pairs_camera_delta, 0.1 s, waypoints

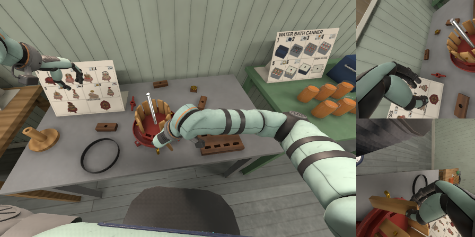R -59 77 494, -7 4 100, -85 52 -8, 7, tips 13 30 104, 20 49 105, 6 49 105. L -353 -118 434, -18 51 84, -44 72 -53, 27, tips 13 -20 104, 20 -59 105, 5 -59 105. Base. Camera 645, 0 -59 -81

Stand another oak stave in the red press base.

R: position x=-74 y=-23 z=-3 rotation rx=+0.4 ry=-11.7 rz=-20.0 grip=-7 thumb thumb_x=+1 thumb_y=+14 thumb_z=-5 index index_x=-2 index_y=-8 index_z=-3 middle middle_x=-1 middle_y=-7 middle_z=-3 | L: position x=+0 y=+0 z=+0 rotation rx=-0.1 ry=+0.0 rz=+0.1 grip=-1 thumb thumb_x=+0 thumb_y=+0 thumb_z=+0 index index_x=+0 index_y=+1 index_z=+0 middle middle_x=+0 middle_y=+0 middle_z=+0 | base forward=+0 left=+0 turn_left=+0.0
